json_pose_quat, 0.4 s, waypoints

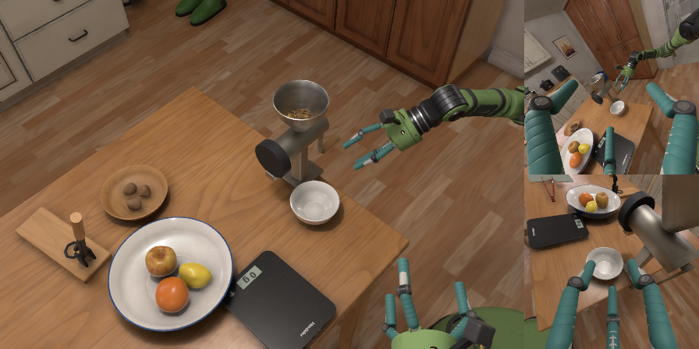R 489 -335 173, 84 20 -51, 50 -65 57, 54. L 474 85 416, -10 -99 -7, -99 10 -3, 102. Camera 663 406 1100, 3 -60 -80, -100 1 -5
{"right": {"position": [0.489, -0.335, 0.173], "rotation": [0.120, 0.771, 0.400, 0.481], "gripper": 0.054}, "left": {"position": [0.474, 0.085, 0.416], "rotation": [0.499, 0.484, -0.548, 0.465], "gripper": 0.102}}

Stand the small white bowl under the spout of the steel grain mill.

{"right": {"position": [0.489, -0.285, 0.114], "rotation": [0.168, 0.774, 0.536, 0.293], "gripper": 0.044}, "left": {"position": [0.475, 0.085, 0.416]}}
